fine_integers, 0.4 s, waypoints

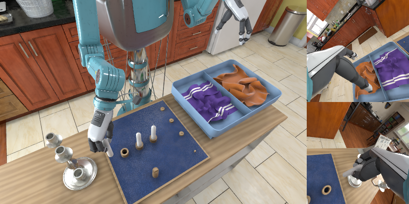R 411 -482 198, 0 0 -100, 36 -93 0, 11, tips 16 34 124, 24 60 125, 6 60 125. L 448 127 372, 0 0 -100, -100 0 0, 96, tips 15 12 123, 21 -106 124, 4 -106 125. Base. Camera 702 -559 713, -46 46 -75, 69 72 2
41059,-48207,19802,-30888,-5673,-73,1095,1561,3420,12362,2399,6048,12495,592,5982,12500,44798,12668,37176,-22215,22210,1,9600,1515,1197,12310,2122,-10566,12424,410,-10619,12530,0,0,0

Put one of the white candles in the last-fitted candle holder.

42552,-55957,27265,-31380,1388,-8,0,1662,5424,11560,2195,4950,12096,596,5080,11996,44802,12648,37182,-22215,22213,0,9600,1515,1197,12310,2122,-10566,12424,410,-10619,12530,-2,5,0
